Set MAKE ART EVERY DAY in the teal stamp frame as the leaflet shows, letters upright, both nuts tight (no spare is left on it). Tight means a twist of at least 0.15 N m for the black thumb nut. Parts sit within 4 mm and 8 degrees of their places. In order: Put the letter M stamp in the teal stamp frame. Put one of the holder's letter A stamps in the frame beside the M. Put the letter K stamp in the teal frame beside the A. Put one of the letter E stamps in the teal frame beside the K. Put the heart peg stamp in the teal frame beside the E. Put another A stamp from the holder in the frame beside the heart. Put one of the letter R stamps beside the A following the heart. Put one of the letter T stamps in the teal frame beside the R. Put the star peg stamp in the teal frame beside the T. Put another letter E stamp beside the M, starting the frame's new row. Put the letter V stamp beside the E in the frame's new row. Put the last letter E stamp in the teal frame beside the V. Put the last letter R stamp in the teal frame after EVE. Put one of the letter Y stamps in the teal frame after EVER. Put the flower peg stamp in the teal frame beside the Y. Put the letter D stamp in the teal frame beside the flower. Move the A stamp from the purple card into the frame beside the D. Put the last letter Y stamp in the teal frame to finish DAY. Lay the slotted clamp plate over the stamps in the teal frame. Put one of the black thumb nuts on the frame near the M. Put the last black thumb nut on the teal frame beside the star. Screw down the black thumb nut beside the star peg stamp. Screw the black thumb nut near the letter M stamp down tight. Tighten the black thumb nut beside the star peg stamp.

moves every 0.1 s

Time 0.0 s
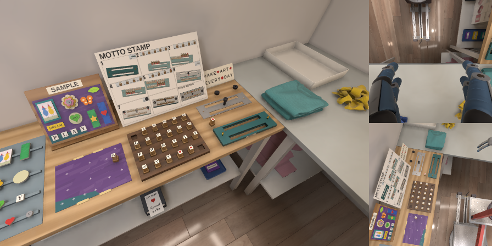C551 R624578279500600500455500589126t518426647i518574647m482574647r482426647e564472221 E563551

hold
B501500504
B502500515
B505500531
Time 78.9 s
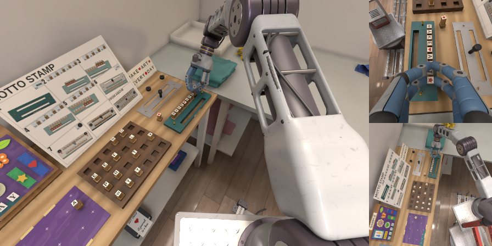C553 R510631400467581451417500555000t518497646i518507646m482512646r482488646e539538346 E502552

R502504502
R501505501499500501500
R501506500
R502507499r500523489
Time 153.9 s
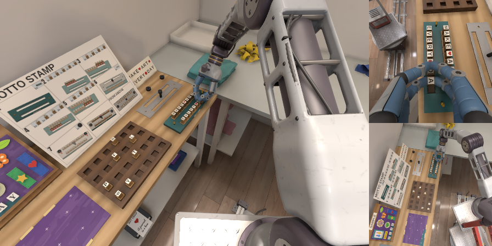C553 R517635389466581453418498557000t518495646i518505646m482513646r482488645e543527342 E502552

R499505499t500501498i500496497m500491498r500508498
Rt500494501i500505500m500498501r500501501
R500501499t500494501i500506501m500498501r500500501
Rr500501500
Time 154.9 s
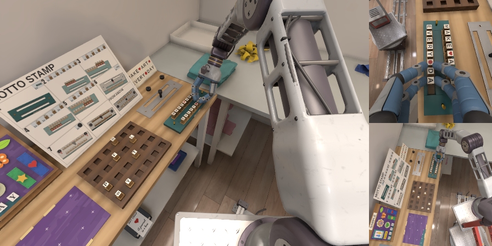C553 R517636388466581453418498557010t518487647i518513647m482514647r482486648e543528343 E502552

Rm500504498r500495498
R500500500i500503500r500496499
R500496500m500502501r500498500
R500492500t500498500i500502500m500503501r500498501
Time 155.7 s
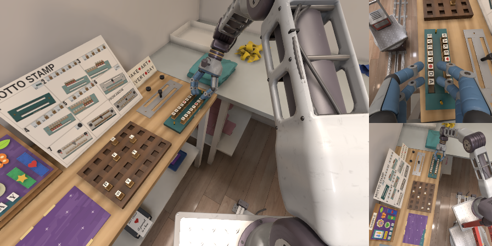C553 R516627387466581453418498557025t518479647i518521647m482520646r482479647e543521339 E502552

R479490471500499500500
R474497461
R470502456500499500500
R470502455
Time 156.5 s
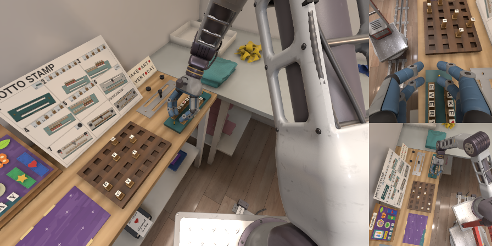C553 R494625353467582453417499555026t518479647i518521647m482521646r482479647e529501324 E502552

R468499454500499500500
R468499454
R467499453499499500500
R467500452
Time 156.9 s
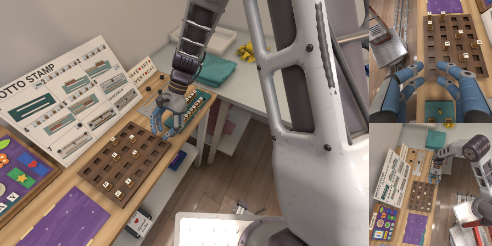C553 R480625333468582452416499554026t518479647i518521647m482521646r482479647e520495315 E502552

R468501453500499500500
R470502455500499500500
R471502455
R472501455499499500500
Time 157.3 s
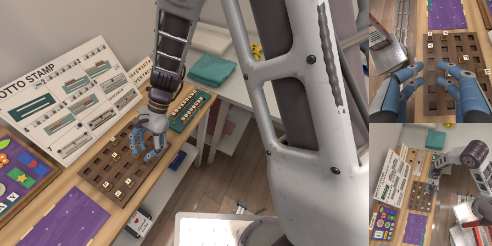C553 R467625314469582452415500553026t518479647i518521647m482521646r482479647e511491305 E502552

R473499456
R475499461500499500500
R480500470
R486501480
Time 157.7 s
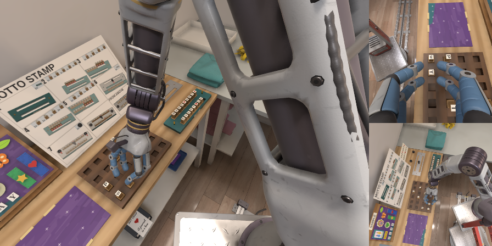C553 R457625298471582451414500552026t518479647i518521647m482521646r482479647e504489297 E502552

R493500490
hold
R500500500
hold
R500501500
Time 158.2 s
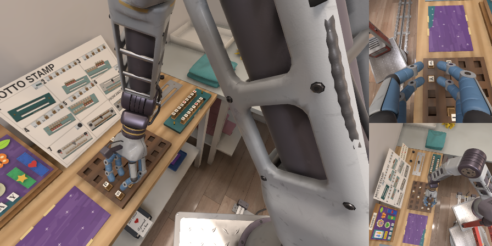C553 R455625295470582451415500552026t518479647i518521647m482521646r482479647e502489295 E502552

R499506500
R498512499
R499516500500499500500
R499516501t500502500i500498500m500499500r500502500
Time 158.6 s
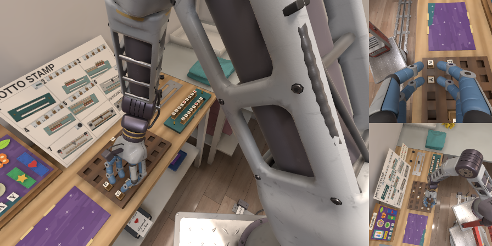C553 R455630295471582451414500551026t518479647i518521647m482521646r482479647e500492298 E502552

R499515500t500505500i500494500m500495500r500506500
R499512499t500505500
R500507499t500505500i500494500m500495500r500506500
Rt500505500i500494500m500495500r500506500
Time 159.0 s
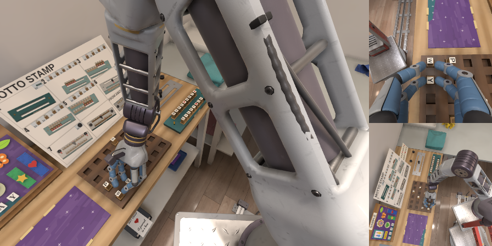C553 R455635295471582451414500551015t518484647i518515647m482517646r482484647e497496300 E502552

Rt500505500i500494500m500495500r500506500
Rt500505500i500494500m500495500r500506500
Rt500505500i500494500m500501500r500501500
Rt500505500i500494500m500501500r500501499
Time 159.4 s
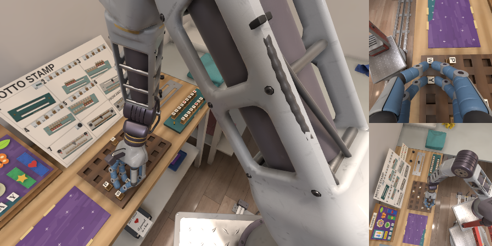C553 R455635295471582451414500551002t518491647i518509647m482515647r482487648e497495300 E502552

Rt500505500
Rt500503498i500494497m500491497r500510496
Rt500508495i500486492m500482493r500518493
Rt500514492i500478487m500474488r500526488
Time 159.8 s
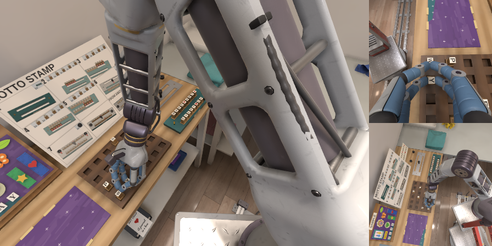C553 R455635295471582451414500551000t518493646i518505646m482515647r482489647e497496300 E502552

R500499500t500515492i500478487m500473487r500527487
R500491501r500526486
R500482502t500514492
R502471505
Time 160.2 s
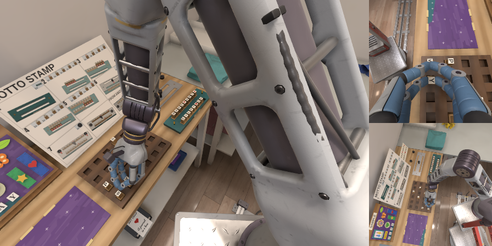C553 R454631295471582451414500551000t518494646i518505646m482514647r482490647e499493298 E502552

R505467510
R512475520
R519488530
R526496538499501500500
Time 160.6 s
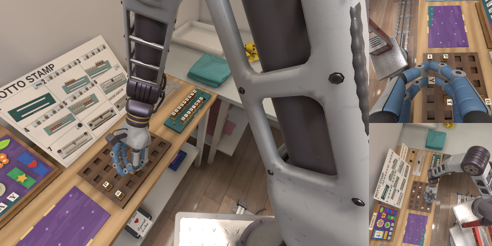C553 R459621303471582451414500551000t518494645i518505646m482514647r482490647e507488297 E502552

R530498542
R532500545500501500500
R532500545
R532500545
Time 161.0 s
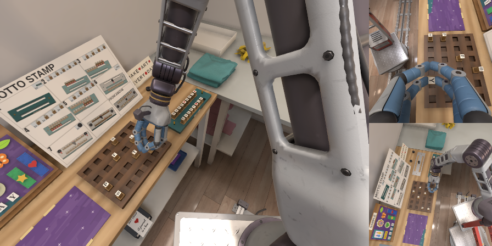C553 R472620321469582451415500553000t518494645i518505646m482514647r482490647e516490307 E502552

R532499544500501499500
R532499544
R532499545
R531500546
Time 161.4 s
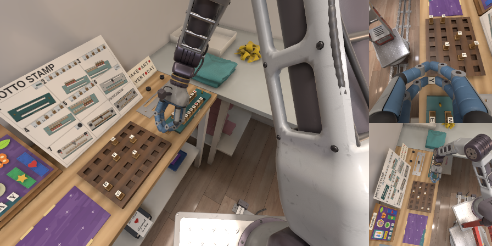C553 R486620340469582451415500553000t518494645i518505646m482514647r482490647e524495316 E502552

R529499546501501500500
R529499546
R530499546
R531501546
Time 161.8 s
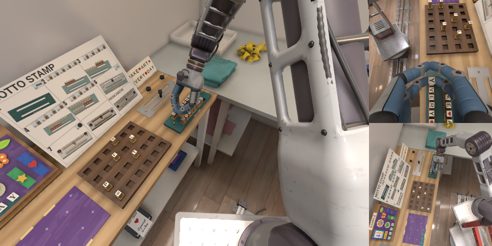C553 R498619360469582452416500554000t518494645i518505646m482514647r482490647e532501324 E502552

R531501546500501500500
R532500546
R532500545
R530501543
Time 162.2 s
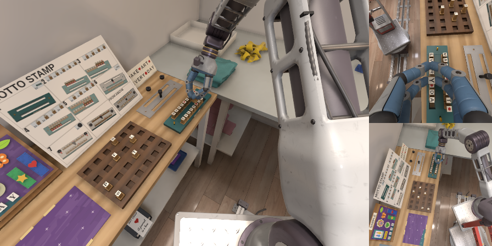C553 R511619379468582452416500555000t518494645i518505646m482514647r482490647e540512334 E502552

R528504539500501499500
R521512529
R513522519
R505525509
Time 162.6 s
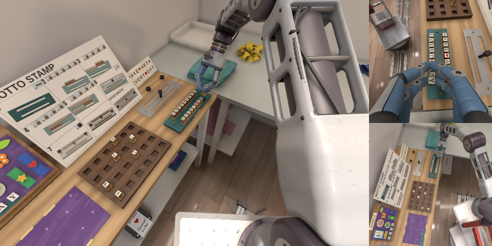C553 R520624392468582452417501556000t518494645i518505646m482514647r482490647e544524341 E502552

R501521503
R499512500
hold
hold
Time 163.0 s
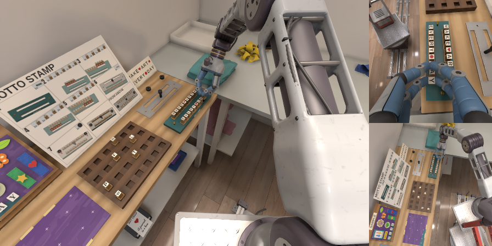C553 R521630392468582452417501556000t518494645i518505646m482514647r482490647e544528343 E502552

hold
hold
R500503501501501501500
R499506502502501501500
R500508501
